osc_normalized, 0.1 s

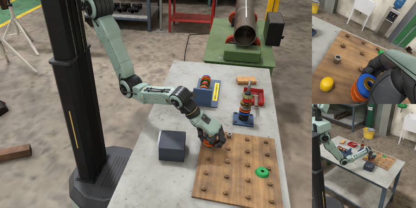R 668 -276 35, 6 12 -99, 97 -26 3, 49, tips 20 20 149, 30 88 150, 8 89 150, -14 52 68. Base. Camera 694 -1270 894, -22 80 -56, 97 25 -2

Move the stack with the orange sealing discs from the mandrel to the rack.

[0.000, -0.003, -0.020, 0.014, -0.008, -0.007, 0.40, 0.000, 0.000, 0.000, 0.000, 0.000, 0.000, 0.000, 0.000, 0.000, 0.000, 0.000, 0.000, 0.000, 0.000, 0.000]
